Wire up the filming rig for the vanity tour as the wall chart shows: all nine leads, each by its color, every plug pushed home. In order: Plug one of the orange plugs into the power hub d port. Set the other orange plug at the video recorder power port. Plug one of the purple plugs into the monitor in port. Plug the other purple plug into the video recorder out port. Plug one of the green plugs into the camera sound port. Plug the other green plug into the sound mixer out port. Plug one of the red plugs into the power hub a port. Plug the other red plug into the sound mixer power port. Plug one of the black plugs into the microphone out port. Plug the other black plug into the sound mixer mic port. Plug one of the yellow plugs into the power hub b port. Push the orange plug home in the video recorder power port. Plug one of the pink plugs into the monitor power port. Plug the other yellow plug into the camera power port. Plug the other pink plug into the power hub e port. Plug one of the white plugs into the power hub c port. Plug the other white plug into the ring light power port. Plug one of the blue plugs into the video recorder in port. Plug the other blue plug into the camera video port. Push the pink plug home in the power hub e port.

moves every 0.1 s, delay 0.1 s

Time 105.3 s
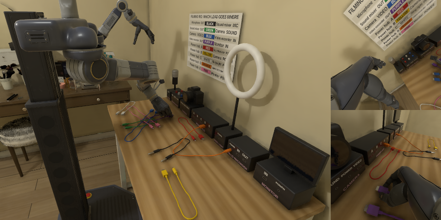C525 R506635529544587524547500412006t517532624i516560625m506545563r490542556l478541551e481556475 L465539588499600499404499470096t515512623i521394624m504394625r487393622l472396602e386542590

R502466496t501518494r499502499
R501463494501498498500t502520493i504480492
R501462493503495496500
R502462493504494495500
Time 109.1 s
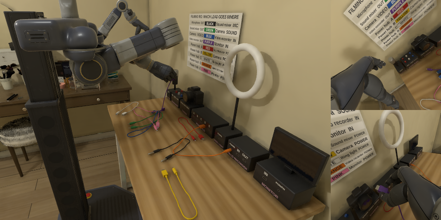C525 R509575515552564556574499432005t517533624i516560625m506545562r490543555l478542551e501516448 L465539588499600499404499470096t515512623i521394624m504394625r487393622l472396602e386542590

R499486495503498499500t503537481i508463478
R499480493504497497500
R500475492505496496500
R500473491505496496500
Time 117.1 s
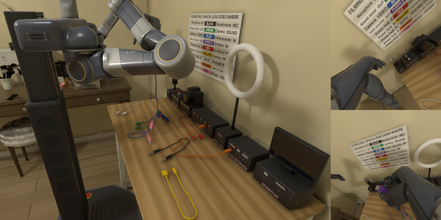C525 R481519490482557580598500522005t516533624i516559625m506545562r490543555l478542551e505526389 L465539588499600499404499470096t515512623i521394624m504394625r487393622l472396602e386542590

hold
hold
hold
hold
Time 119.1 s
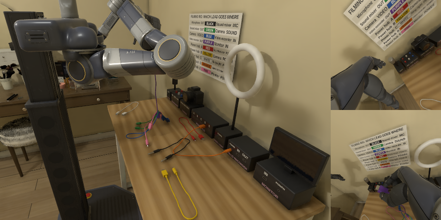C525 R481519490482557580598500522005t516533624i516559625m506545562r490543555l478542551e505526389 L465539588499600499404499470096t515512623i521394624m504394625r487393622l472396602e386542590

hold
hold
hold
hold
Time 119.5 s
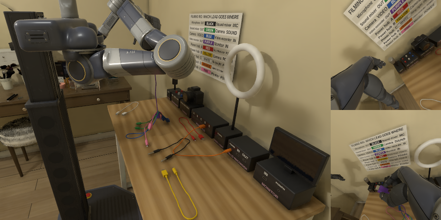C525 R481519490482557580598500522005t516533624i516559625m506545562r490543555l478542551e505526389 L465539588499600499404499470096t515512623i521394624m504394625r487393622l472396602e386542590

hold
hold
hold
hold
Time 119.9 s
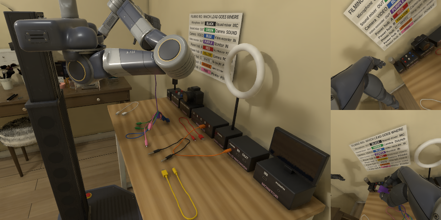C525 R481519490482557580598500522005t516533624i516559625m506545562r490543555l478542551e505526389 L465539588499600499404499470096t515512623i521394624m504394625r487393622l472396602e386542590

Rt506536482
hold
hold
hold
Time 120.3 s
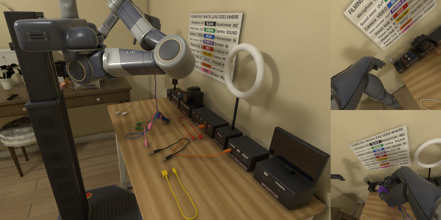C525 R481519490482557580598500522005t516532624i516559625m506545562r490543555l478542551e505526389 L465539588499600499404499470096t515512623i521394624m504394625r487393622l472396602e386542590

hold
hold
hold
hold
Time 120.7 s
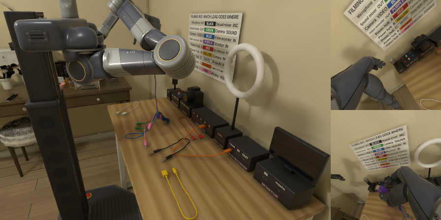C525 R481519490482557580598500522005t516532624i516559625m506545562r490543555l478542551e505526389 L465539588499600499404499470096t515512623i521394624m504394625r487393622l472396602e386542590

hold
hold
hold
hold
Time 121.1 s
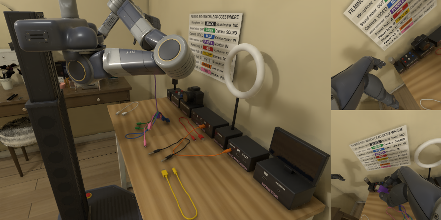C525 R481519490482557580598500522005t517532624i516559625m506545562r490543555l478542551e505526389 L465539588499600499404499470096t515512623i521394624m504394625r487393622l472396602e386542590

hold
hold
hold
hold
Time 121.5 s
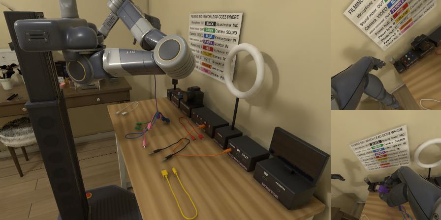C525 R481519490482557580598500522005t517532624i516559625m506545562r490543555l478542551e505526389 L465539588499600499404499470096t515512623i521394624m504394625r487393622l472396602e386542590

hold
hold
hold
hold
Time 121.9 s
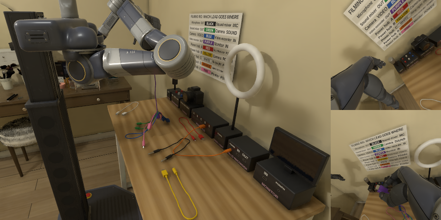C525 R481519490482557580598500522005t517532624i516559625m506545562r490543555l478542551e505526389 L465539588499600499404499470096t515512623i521394624m504394625r487393622l472396602e386542590

hold
hold
hold
hold
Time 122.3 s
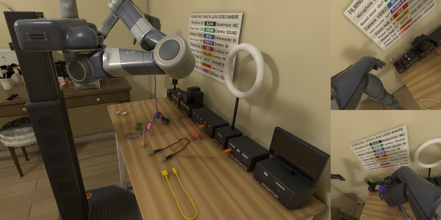C525 R481519490482557580598500522005t517532624i516559625m506545562r490543555l478542551e505526389 L465539588499600499404499470096t515512623i521394624m504394625r487393622l472396602e386542590

hold
hold
Rt503536482i508462477
hold
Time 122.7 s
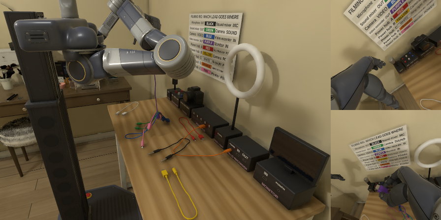C525 R481519490482557580598500522005t517532624i516559625m506545562r490543555l478542551e505526389 L465539588499600499404499470096t515512623i521394624m504394625r487393622l472396602e386542590

hold
hold
hold
hold
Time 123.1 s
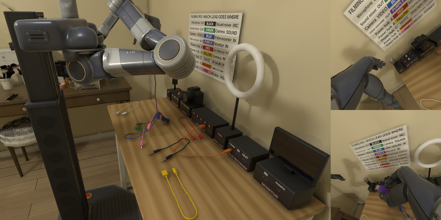C525 R481519490482557580598500522005t516532624i516559625m506545562r490543555l478542551e505526389 L465539588499600499404499470096t515512623i521394624m504394625r487393622l472396602e386542590

hold
hold
hold
hold
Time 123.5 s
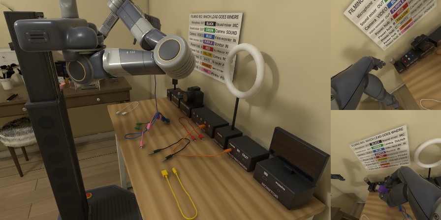C525 R481519490482557580598500522005t516532624i516559625m506545562r490543555l478542551e505526389 L465539588499600499404499470096t515512623i521394624m504394625r487393622l472396602e386542590

hold
hold
hold
hold
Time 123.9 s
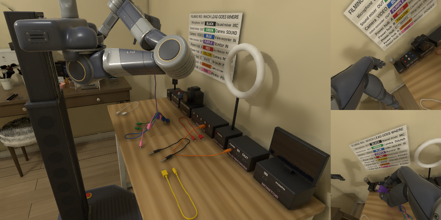C525 R481519490482557580598500522005t516532624i516559625m506545562r490543555l478542551e505526389 L465539588499600499404499470096t515512623i521394624m504394625r487393622l472396602e386542590

hold
hold
hold
hold
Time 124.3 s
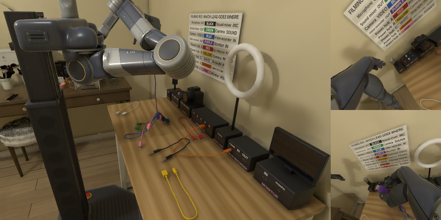C525 R481519490482557580598500522005t516532624i516559625m506545562r490543555l478542551e505526389 L465539588499600499404499470096t515512623i521394624m504394625r487393622l472396602e386542590

hold
hold
hold
hold
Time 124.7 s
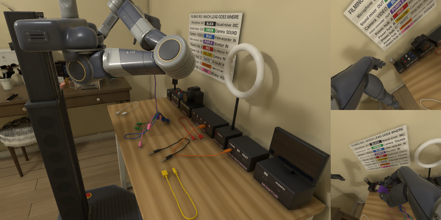C525 R481519490482557580598500522005t516532624i516559625m506545562r490543555l478542551e505526389 L465539588499600499404499470096t515512623i521394624m504394625r487393622l472396602e386542590

hold
hold
hold
hold
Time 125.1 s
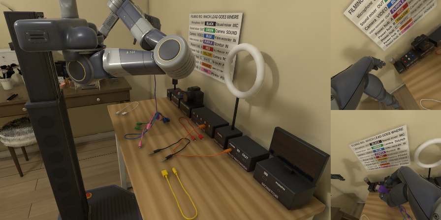C525 R481519490482557580598500522005t516532624i516559625m506545562r490543555l478542551e505526389 L465539588499600499404499470096t515512623i521394624m504394625r487393622l472396602e386542590

hold
hold
hold
hold
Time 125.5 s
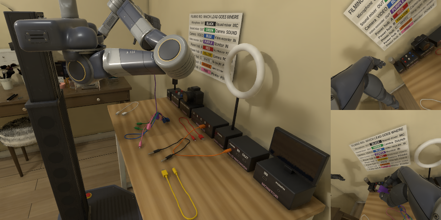C525 R481519490482557580598500522005t516532624i516559625m506545562r490543555l478542551e505526389 L465539588499600499404499470096t515512623i521394624m504394625r487393622l472396602e386542590

hold
hold
hold
hold
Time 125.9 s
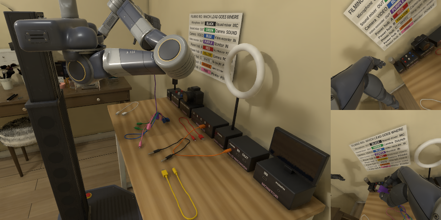C525 R481519490482557580598500522005t516532624i516559625m506545562r490543555l478542551e505526389 L465539588499600499404499470096t515512623i521394624m504394625r487393622l472396602e386542590

hold
hold
hold
hold
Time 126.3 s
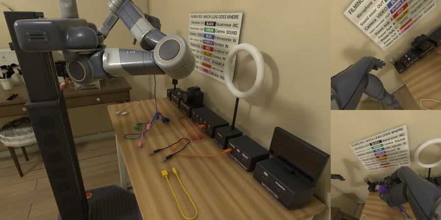C525 R481519490482557580598500522005t516532624i516559625m506545562r490543555l478542551e505526389 L465539588499600499404499470096t515512623i521394624m504394625r487393622l472396602e386542590

hold
hold
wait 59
Rt504535483i509461476
hold
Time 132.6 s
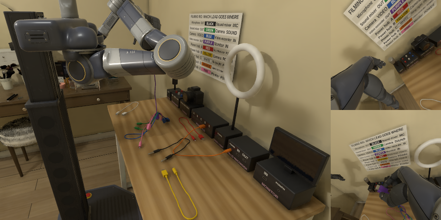C525 R481519490482557580598500522005t516532624i516559625m506545562r490543555l478542551e505526389 L465539588499600499404499470096t515512623i521394624m504394625r487393622l472396602e386542590

hold
Lm500502500
Li498500500m500519499r500511501l500502501
Li496500500m500544485r500542494l502524507
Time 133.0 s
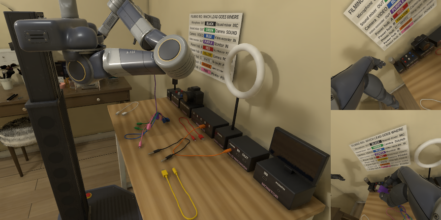C525 R481519490482557580598500522005t516532624i516559625m506545562r490543555l478542551e505526389 L465539588499600499404499470096t515512623i521394624m504395625r487393622l472396602e386542590

Li495500500m502555462r502563467l506554496
Lm502541456r503551448l507561468
Li498500500m502518469l505539455
Ll501511465
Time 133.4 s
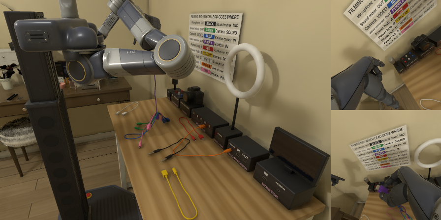C525 R481519490482557580598500522005t516532624i516559625m506545562r490543555l478542551e505526389 L465539588499600499404499470072t515512623i516396624m506455585r490460581l478459587e386542590

Lm500501494l500499484
Lt500499500i500501500m500500495r500499495l500499494
L499503497499503500500t500491501i500509501l501500497
L498509495499507501500t500487501i500511501
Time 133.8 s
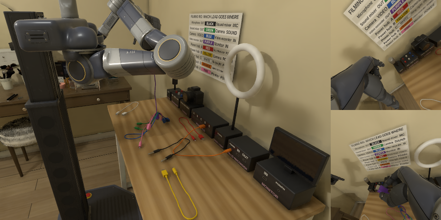C525 R481519490482557580598500522005t516532624i516559625m506545562r490543555l478542551e505526389 L465540588499600499404499471070t515511623i516396624m506456575r490460568l478461561e386543590

L498515492498511501500t500485501i500515501r500500499
L499520488496515502500t500487500i500514500
L499523486496517502500t500487500i500513500e498516497
Re501503503 L498524485496518502500t500486500i500512500e492511496
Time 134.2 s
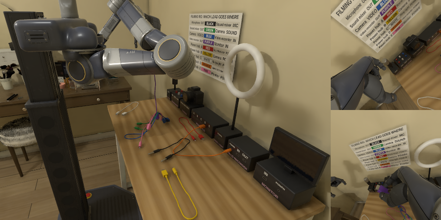C525 R481519490482557580598500522005t516532624i516559625m506545562r490543555l478542551e505526389 L465547584496600495401495490043t515494624i516415625m506456574r490460566l479461560e386550589

L497524485496518502500t500494500i500505500l500500499
L498524484496518502500t501483498i501517498m500500498r500500498l500500498
L499524484496518502500t500498500i500503500m501500500r499500500l500500499e505518497
L499524483496518502500t499498500i499501500m500500501r499500500l500500501e502514497
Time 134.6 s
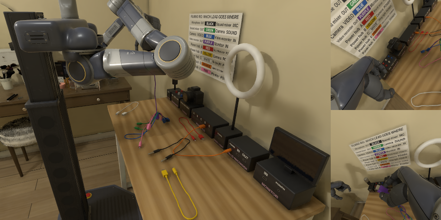C525 R481519490482557580598500522005t516532624i516559625m506545562r490543555l478542551e506526390 L464558577491599491402492518021t516479624i516429625m506456573r490460565l479461559e386557588

L499523482496517502500r500500501l500500501e498507498
L499524480496517502500t500501500
L499524479496517502500e506512498
L499524479496518502500e506510498
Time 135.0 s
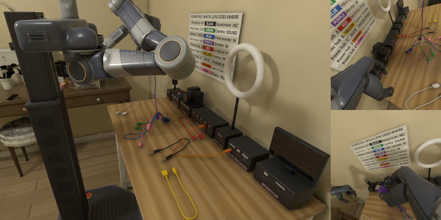C525 R481519490482557580598500522005t516532624i516559625m506545562r490543555l478542551e506526390 L463569570485598488411491544024t515480624i515426625m506456575r490460566l479461560e387562587

L499523479496518501500e503503499
L498523480496518502500
L499524480496517502500e510510499
L501524478495517502500e512508500
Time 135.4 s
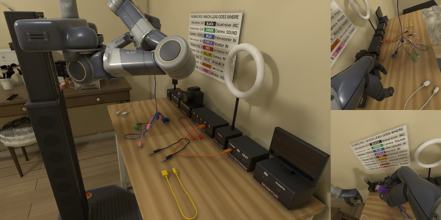C525 R481519490482557580598500522005t516532624i516559625m506545562r490543555l478542551e506526390 L463580561478597487427492568024t515481624i515426625m506456575r490460566l479461560e390565586

L501523477496518502500e511500503
L500523477496518501500
L500523476496517502500e516507500
L500523476496517502500
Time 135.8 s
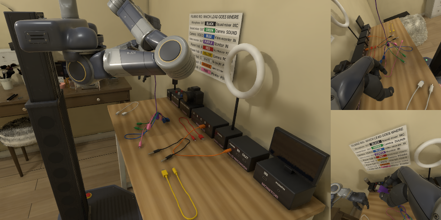C525 R481519490482557580598500522005t516532624i516559625m506545562r490543555l478542551e506526390 L463591551472595488448496585024t515481624i515426625m506456575r490460566l479461560e396567586

L500523476497517502500
L500524475498518502500
L500524474499518503500
L500525473499518504500
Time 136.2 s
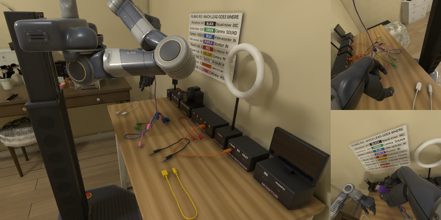C525 R481519490482557580598500522005t516532624i516559625m506545562r490543555l478542551e506526390 L463602541465593492473498596024t515481624i515426625m506456575r490460566l479461560e406572585

L500526473500518504500e530505496
L501525471501517503500
L501524470501517503500
L500525468500518504500
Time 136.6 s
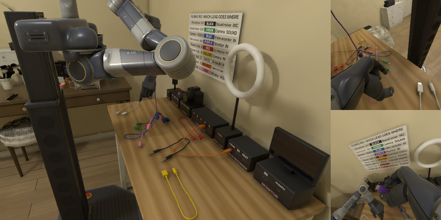C525 R481519490482557580598500522005t516532624i516559625m506545562r490543555l478542551e506526390 L463613529459591503501497600024t515481624i515426625m506456575r490460566l479461560e420575582

L500525467500518504500
L501525466500517503500e538506482
L500523468500516503500
L500521471500515503500
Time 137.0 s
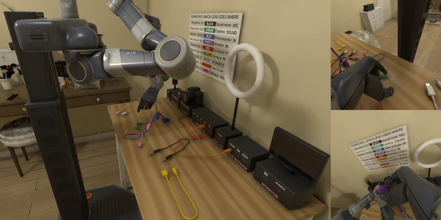C525 R481519490482557580598500522005t516532624i516559625m506545562r490543555l478542551e506526390 L464625516456588515528497596024t515481624i515426625m506456575r490460566l479461560e437578574

Rt503535484i509461476 L500518476500513502500
L500514481500510501500
L499508488500506501500
L499503495
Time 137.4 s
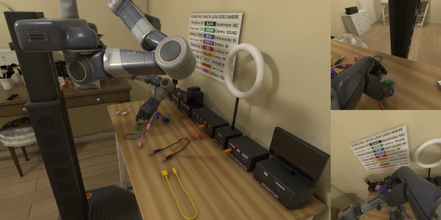C525 R481519490482557580598500522005t516532624i516559625m506545562r490543555l478542551e506526390 L464632506456586524545499589024t515481624i515426625m506456575r490460566l479461560e446581566

hold
hold
hold
hold
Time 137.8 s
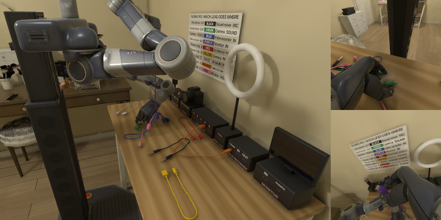C525 R481519490482557580598500522005t515532624i516559625m506545562r490543555l478542551e506526390 L464632506456586524546499589024t515481624i515426625m506456575r490460566l479461560e446581565

L499499500
Rt504536483
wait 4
L498500500498502497500t500499500
L497501500496504494500t501491499i501508499m500500498r500500499l500500499
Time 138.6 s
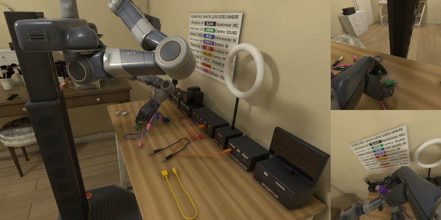C525 R481519490482557580598500522005t515532624i516559625m506545562r490543555l478542551e506526390 L464632506458587523547499588024t515481624i515426625m506456575r490460566l479461560e445581566

L496504500495506491500t500497500i500502500m500500499r500500499l501500500
L496508500495506490500t500490499i501509499m500500499l500500499
L497511500496504492500t499502501i499498501m500500501r500500501l500500501e493502504
L498511500497503496500
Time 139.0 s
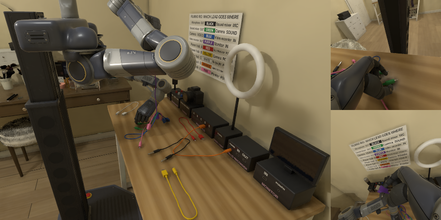C525 R481519490482557580598500522005t515532624i516559625m506545562r490543555l478542551e506526390 L463636506471594520553499585013t515473624i516433625m506457573r490460566l479461559e441582568

L498507501
L499502500500500499500i500499500
hold
hold
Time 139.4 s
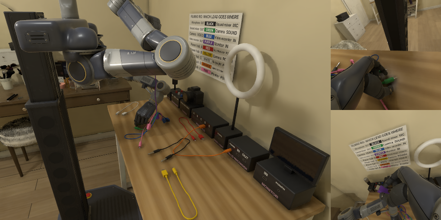C525 R481519490482557580598500522005t515532624i516559625m506545562r490543555l478542551e506526390 L463638506473594519554499584019t515477625i515429625m506456574r490460567l478461560e441582568

hold
L499501500
L499502500
hold
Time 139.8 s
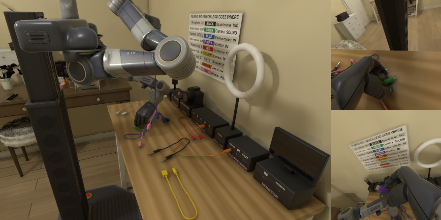C525 R481519490482557580598500522005t515532624i516559625m506545562r490543555l478542551e506526390 L463638506473594519554499584019t515477625i515429625m506456574r490460567l478461560e441583568

hold
L499500500
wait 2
Lt501494500i500504500
Li500505500
Lt500494500i500505500
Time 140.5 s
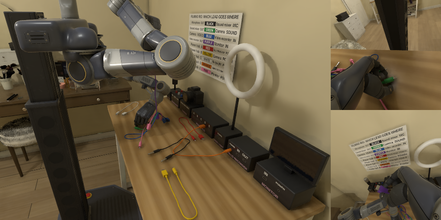C525 R481519490482557580598500522005t515532624i516559625m506545562r490543555l478542551e506526390 L463639506473594519554499584014t515473625i515432626m506457574r490460567l478461560e441583568

Lt500495500i500505500
Lt500495500i500505500
Lt500495500i500505500
Lt500495500i500506500
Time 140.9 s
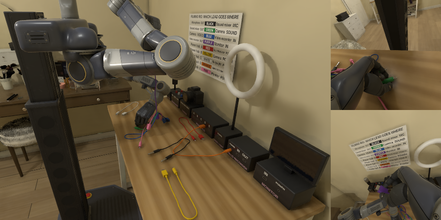C525 R481519490482557580598500522005t515532624i516559625m506545562r490543555l478542551e506526390 L463639506473594519554499584005t515467625i516437626m506456574r490460567l478461560e441583568

Lt500495500i501506500
Lt500495500i501506500
Rt505537483i508462477 Lt500496498i501504498r500500499l501500499
Lt501492497i501508497m500500497r500500497l501500497
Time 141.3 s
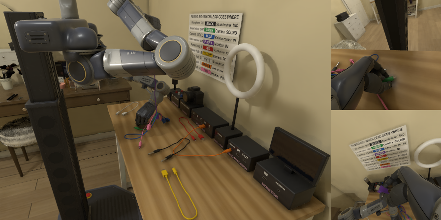C525 R481519490482557580598500522005t515532624i516559625m506545562r490543555l478542551e506526390 L463639506473594519554499584001t515465625i516441626m506456574r490460566l479461560e441583568

hold
Lt501491498i501508498m500500497r500500497l501500497
Lm500500497r500500497l501500497
Lm500500497r500500497
